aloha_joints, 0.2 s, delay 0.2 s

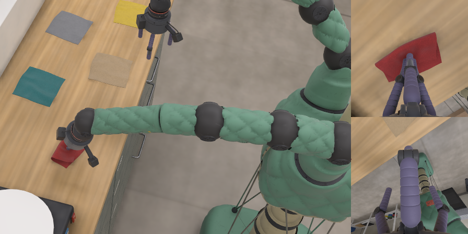R joints -9 45 -4 80 -22 64 20, 628 -124 213, 0 0 -100, 0 -100 0, 102. L joints 9 74 3 39 -2 47 -22, 798 203 18, 29 -26 -92, -22 -96 19, 4. Torso joints 322. Camera 461 1204 1494, 2 -64 -77, -97 -21 15
[0.155, 1.283, 0.050, 0.676, -0.040, 0.820, -0.376, 0.03, -0.163, 0.790, -0.066, 1.390, -0.387, 1.116, 0.350, 1.00, 0.322]

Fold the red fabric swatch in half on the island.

[0.154, 1.292, 0.047, 0.668, -0.040, 0.826, -0.376, 0.43, -0.163, 0.790, -0.066, 1.390, -0.387, 1.116, 0.350, 1.00, 0.321]
